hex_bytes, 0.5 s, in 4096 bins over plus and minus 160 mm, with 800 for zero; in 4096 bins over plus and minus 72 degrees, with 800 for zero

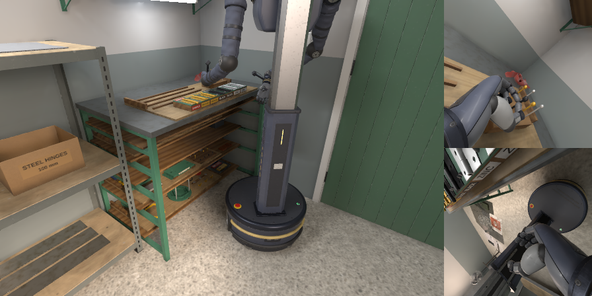R 243 418 1495, -14 -8 -99, -32 95 -3, 45, tips 15 17 124, 21 77 125, 4 77 125, -12 78 122, -27 80 109. L -55 348 1763, 60 10 79, 80 0 -60, 0, tips 18 -36 106, 19 -51 107, 7 -44 71, -10 -40 63, -21 -39 57. Base. Camera 1314, 1 46 89, 100 -1 0

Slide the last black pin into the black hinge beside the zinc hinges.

800800800800800800874800800800800800800800800800800800800800800800A6C89B78C7DD7DE843FFF8008008008008008008027FE7CF8018017D18027F57D8800800800
